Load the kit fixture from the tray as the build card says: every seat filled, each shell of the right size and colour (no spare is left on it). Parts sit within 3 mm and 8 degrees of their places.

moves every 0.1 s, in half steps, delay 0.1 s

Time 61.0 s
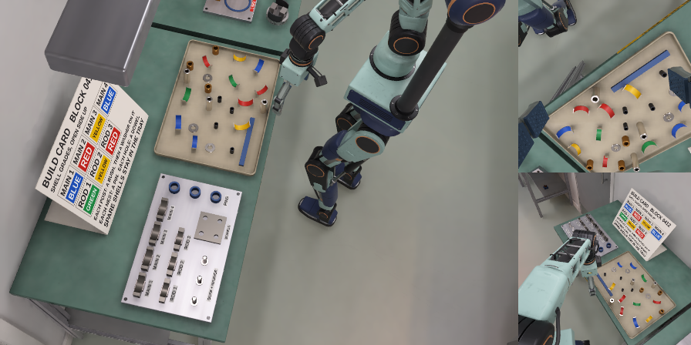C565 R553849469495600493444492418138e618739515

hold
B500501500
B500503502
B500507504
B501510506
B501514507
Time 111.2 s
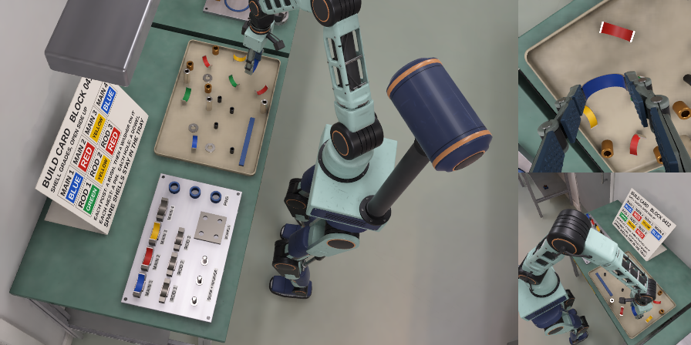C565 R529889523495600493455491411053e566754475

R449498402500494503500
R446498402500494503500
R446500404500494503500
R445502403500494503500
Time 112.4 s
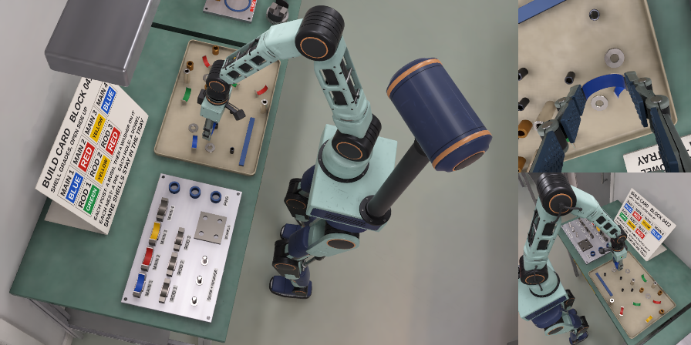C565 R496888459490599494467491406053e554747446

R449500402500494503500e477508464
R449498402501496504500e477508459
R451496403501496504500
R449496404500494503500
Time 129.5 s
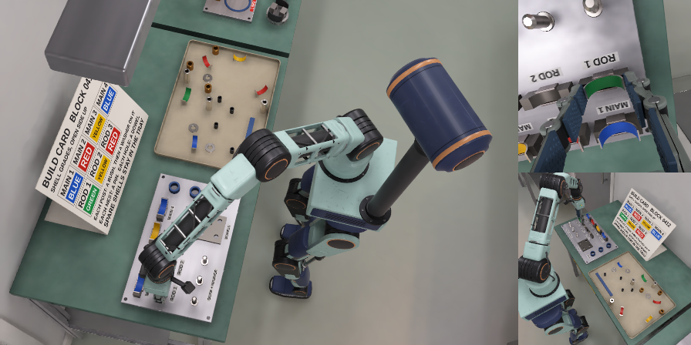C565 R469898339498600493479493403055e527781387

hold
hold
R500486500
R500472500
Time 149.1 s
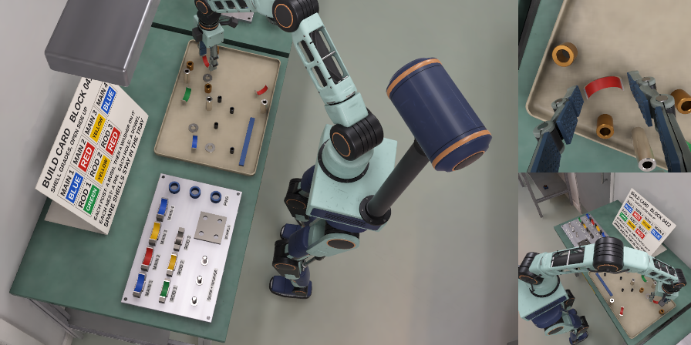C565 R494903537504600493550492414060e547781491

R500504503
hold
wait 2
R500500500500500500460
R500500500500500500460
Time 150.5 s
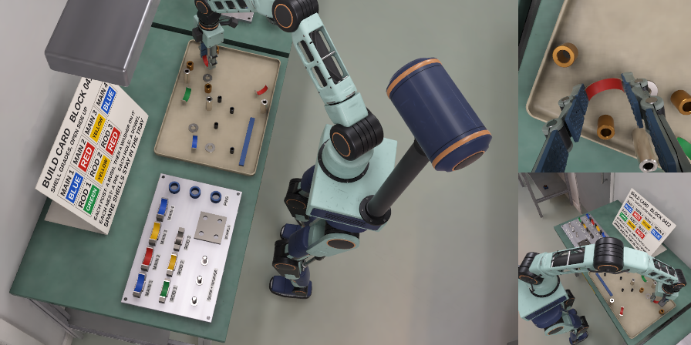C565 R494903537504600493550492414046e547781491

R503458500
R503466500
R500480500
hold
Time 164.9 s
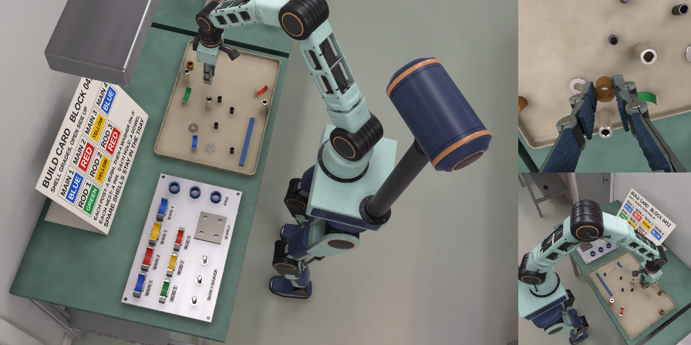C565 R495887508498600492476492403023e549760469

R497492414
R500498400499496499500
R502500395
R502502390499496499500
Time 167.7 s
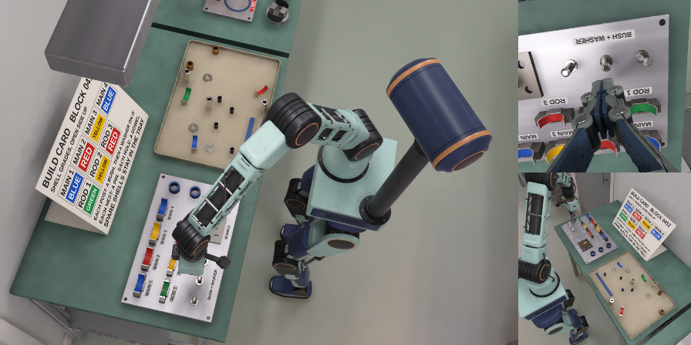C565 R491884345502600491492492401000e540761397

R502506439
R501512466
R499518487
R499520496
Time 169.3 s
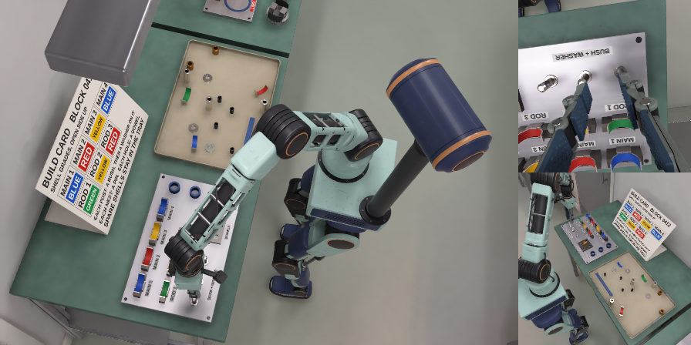C565 R492885340511599489491490401037e536766394

R508500606496504462500
R508498609498504460500
R508494606498504460500
R511496606498504460500
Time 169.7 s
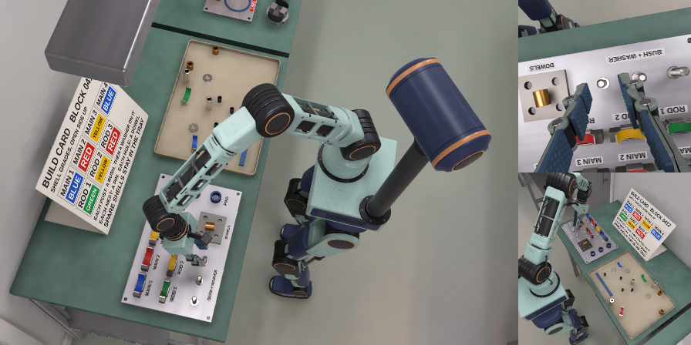C565 R495884363537592486485491402037e528768408

R513498602499504465500
R510500585499504470500
R506504564500502477500
R502520540500500486500
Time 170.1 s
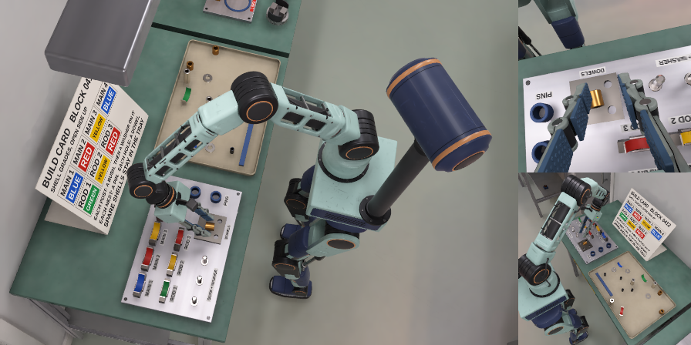C565 R497883382557580482480493402037e521774420

R500532520502500493500
R500538508
R500536503
R500522500
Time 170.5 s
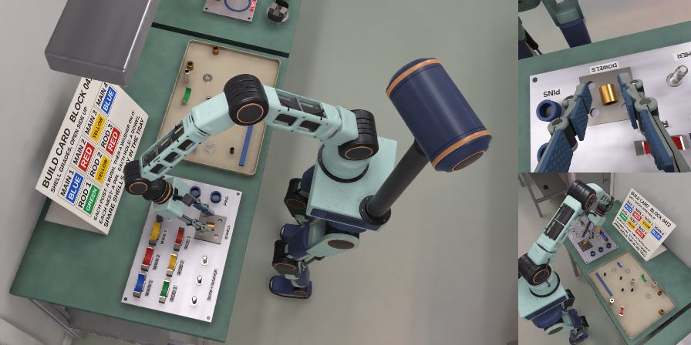C565 R497890387561577483479494402037e516780422

hold
hold
hold
R500516500500496500500
R500532500500494500500
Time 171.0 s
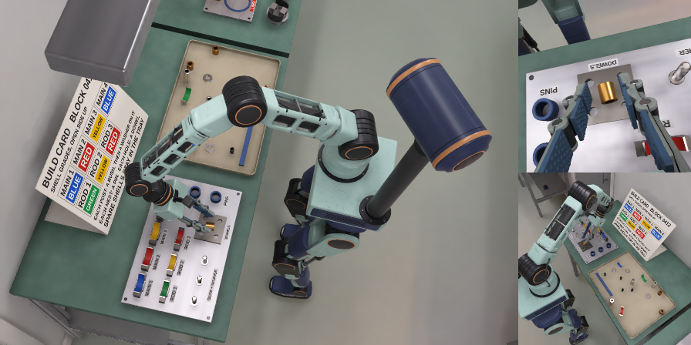C565 R497892387561578483479494402037e516781421

R500534497500494500500
R501526499500494500500
R500520500
R499514501
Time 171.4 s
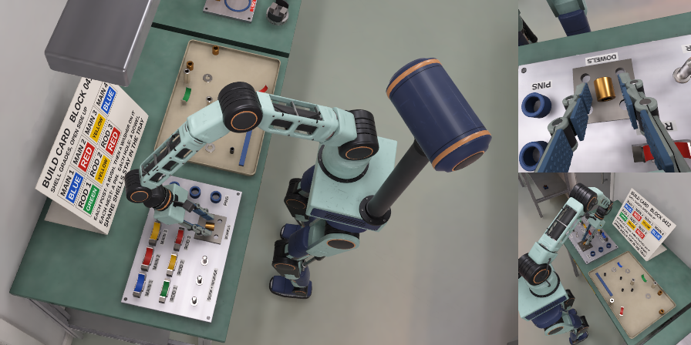C565 R497898386562577486484494401037e513786420

hold
hold
R500500500
hold
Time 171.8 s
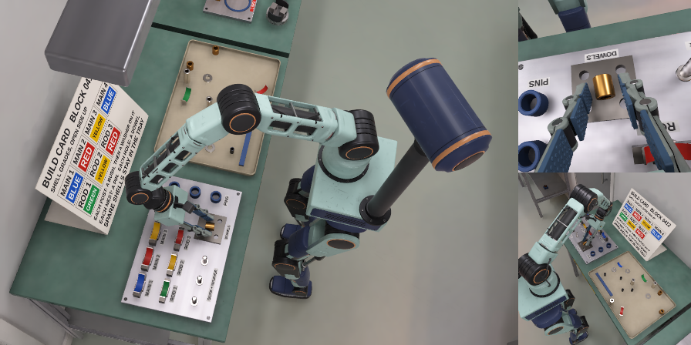C565 R497900386562577486484495401037e513787419

R500500500500500500463
hold
hold
hold
hold
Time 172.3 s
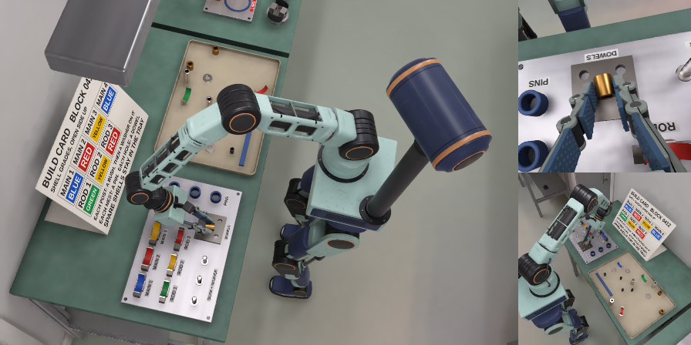C565 R497900386562577486484495401023e513787420

hold
R500498500
R500490500
R501478501
R503464500
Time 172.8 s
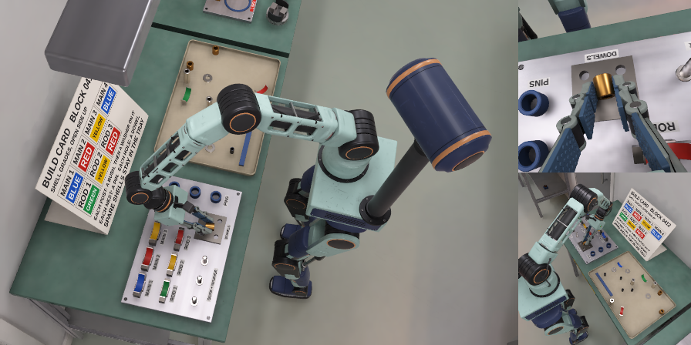C565 R497899386562578486484495401023e513787420

R503458500
R503462500
R501472499
R500486500
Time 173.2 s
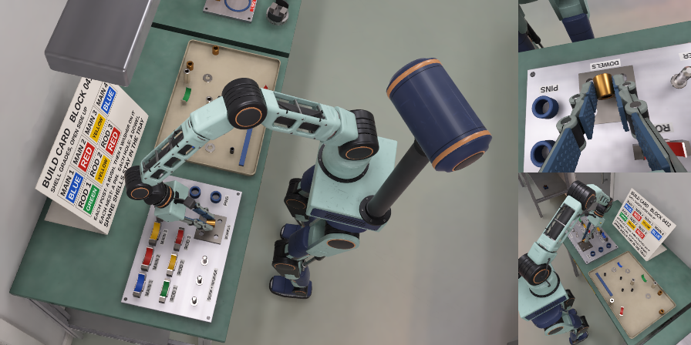C565 R498891387561578486484494401023e516781420

R499496499
hold
hold
Re497502508
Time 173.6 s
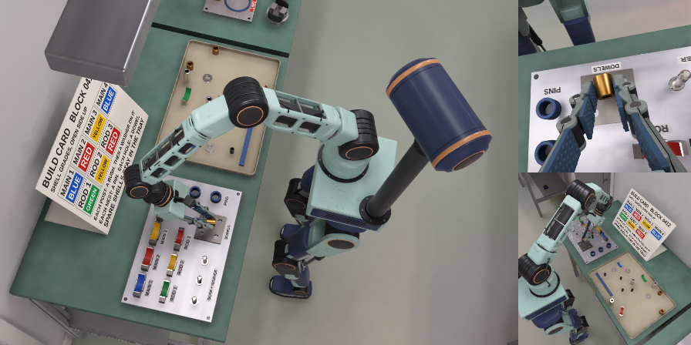C565 R498890386562577486484495401023e516780420

Re494506525
Re491512539
Re489518547
Re489520549
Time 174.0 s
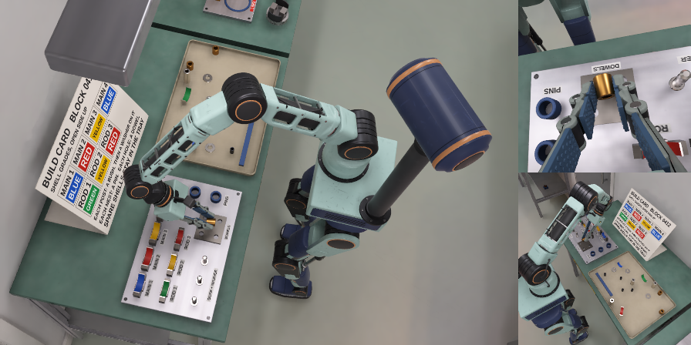C565 R498890386562578486485495401023e515782425

Re488524548
Re489526547
Re489530547
R499494501e494522537
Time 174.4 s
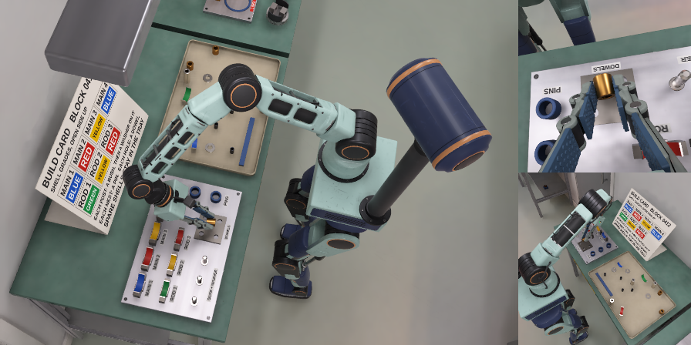C565 R498890386562578486485495401023e513787435

R499486501e501504518
R499480499500500503500e506488506
R497482491498498507500
R490488484500498514500
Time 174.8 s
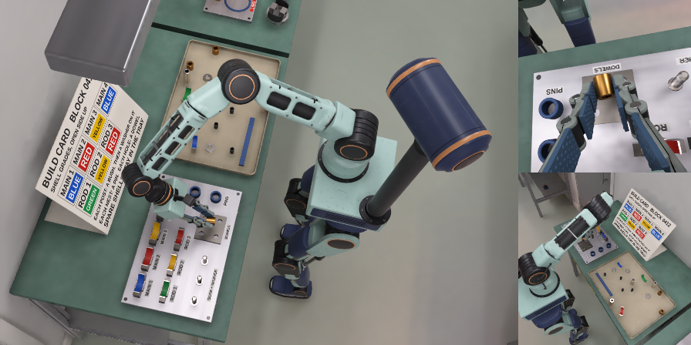C565 R497887386561578486484494401023e513788440

R485494473498498521500
R482498462498498530500
R481498457498498535500
R481498457498498538500
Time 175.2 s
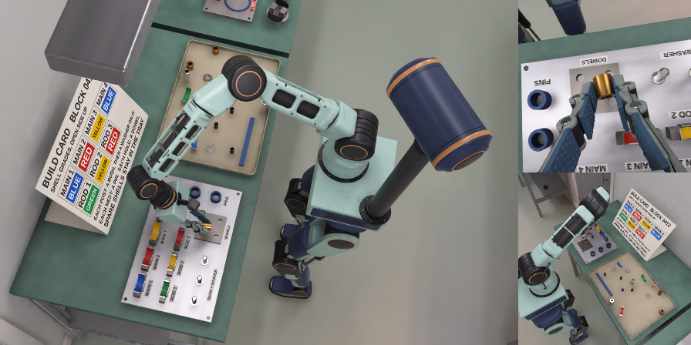C565 R494886381548586486487491401023e516781438

R484500454497498540500
R487500452498498538500
R488498450498498538500
R489498452498496538500
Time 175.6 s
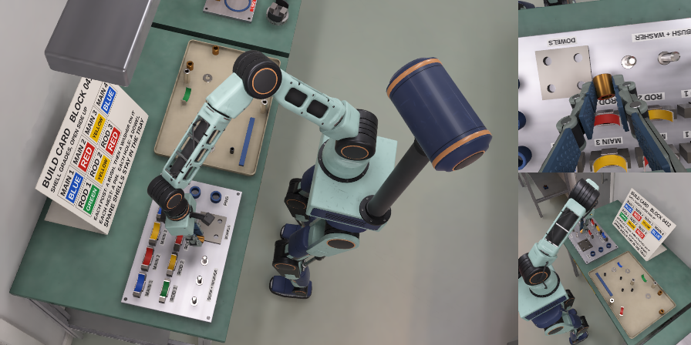C565 R491886371522596486492487401023e523770433

R492500455501496538500e539460460
R495500455501498538500
R499500450501498538500
R504498452501496538500
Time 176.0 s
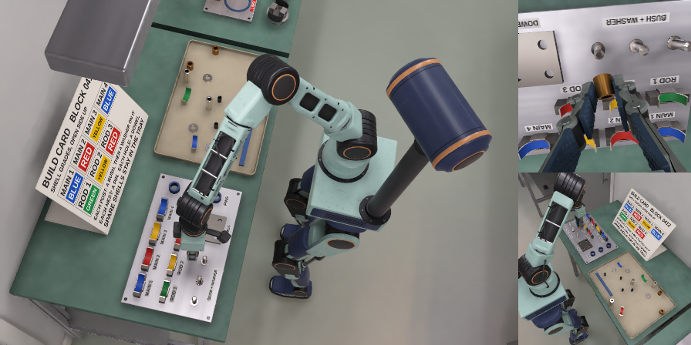C565 R488887361495599486498486401023e531761423

R505498453501496538500
R505500453501498538500
R508500453501498538500
R511498453501498538500e558494416
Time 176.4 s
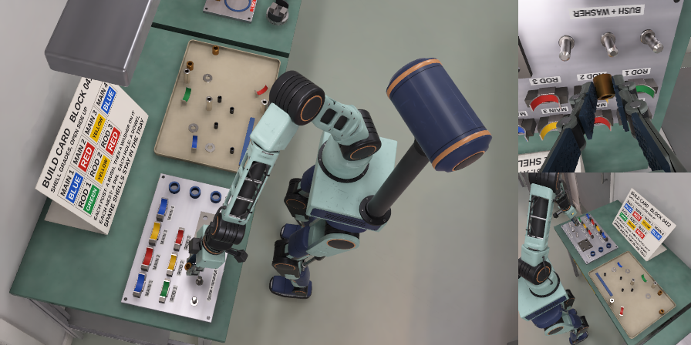C565 R489887350467593486504487401023e543755407

R513498456502498540500e541506430
R512498458504498538500
R513500456502498540500
R515498458502498537500
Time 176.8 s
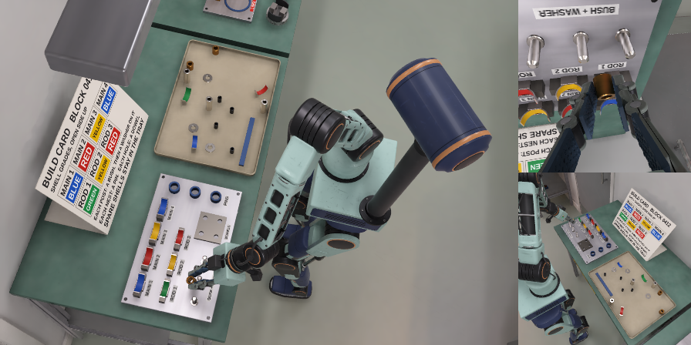C565 R491887341443581486510490401023e552755391

R515498463501498533500
R510500473500500523500
R506504483500500514500
R504510490
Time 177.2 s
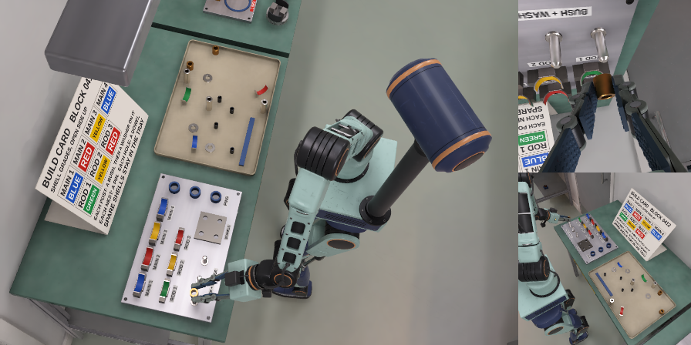C565 R494886333426566486513494401023e555761379

R503516497
R500514500
R499510501
hold
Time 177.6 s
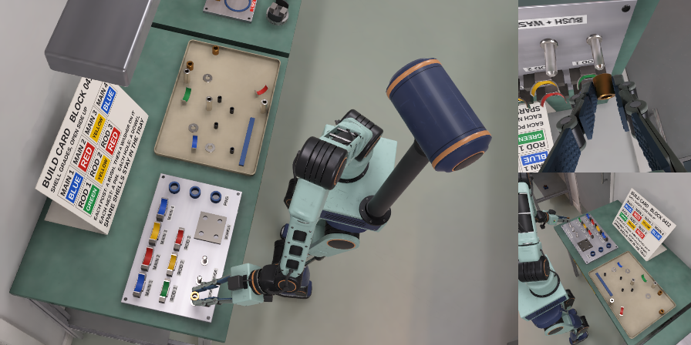C565 R494889332424564487513494401023e555764375

hold
R501500501501500501500
hold
R500500500
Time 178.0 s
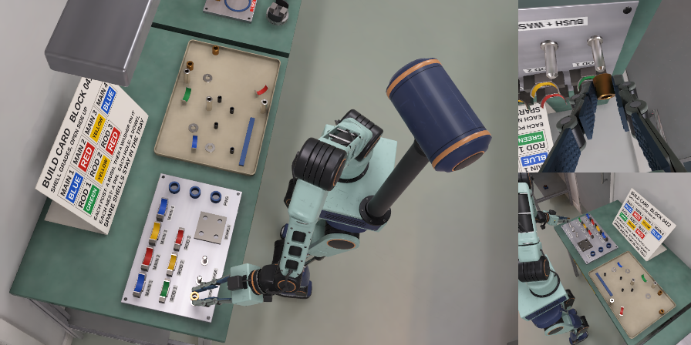C565 R494889332424564487513495401023e554765375

R500504500
R501510499
R501512496
R500512497
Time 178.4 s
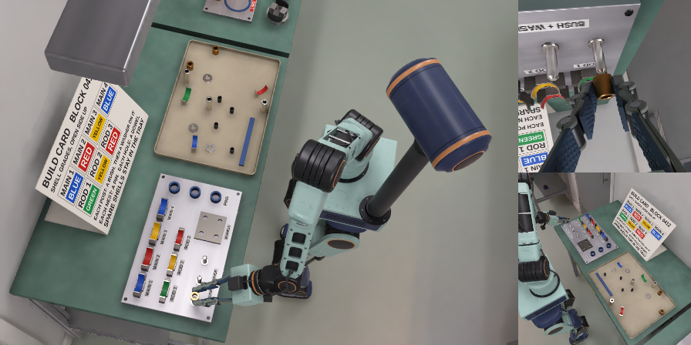C565 R494890332424564487513495401023e554766374

R500512500
R500514500
R500520500
R501526499
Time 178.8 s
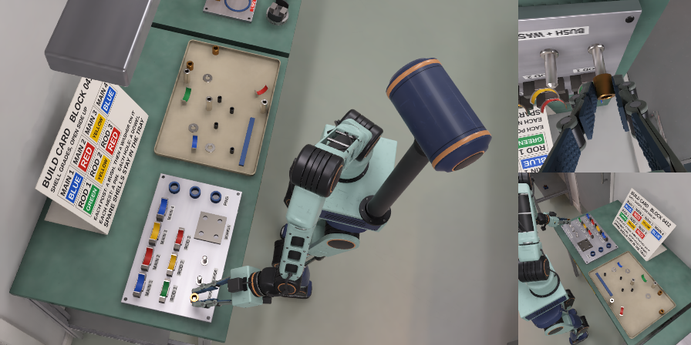C565 R494893332423563487513495401023e553768372

R501528499
R501530499
R501528499
R501524499
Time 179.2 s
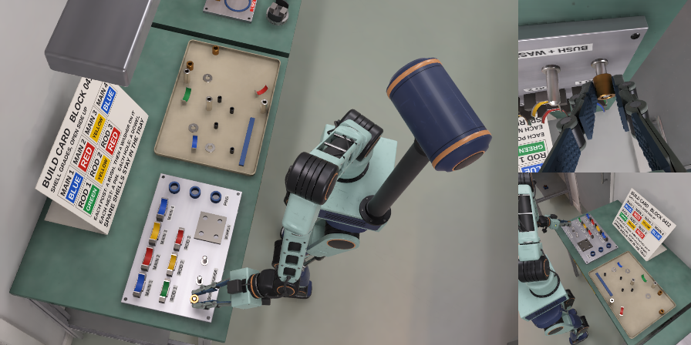C565 R494899332423563487513495401023e551772370

R501516499
hold
hold
R501504499501498499515
